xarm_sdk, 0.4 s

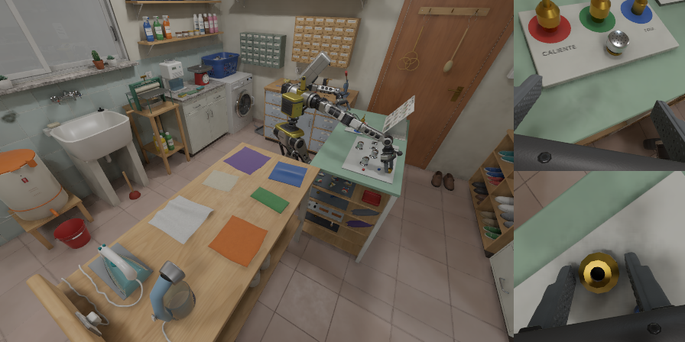R 88 -873 877, 1 -41 -91, -100 -2 0, 50. L 519 -142 952, -11 -77 -63, -99 14 0, 110. Base. Camera -1332 -1322 1797, 44 64 -63, 83 -56 1
right.set_servo_cartesian([88.0, -873.3, 877.5, -180.0, -24.3, -89.1])
right.set_gripper_position(390)
left.set_servo_cartesian([519.2, -141.8, 951.7, -179.9, -51.0, -98.4])
left.set_gripper_position(850)
base.move(0.0, 0.0, 0.0)

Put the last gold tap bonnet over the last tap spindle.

right.set_servo_cartesian([87.7, -873.1, 877.6, -179.9, -24.2, -89.1])
right.set_gripper_position(313)
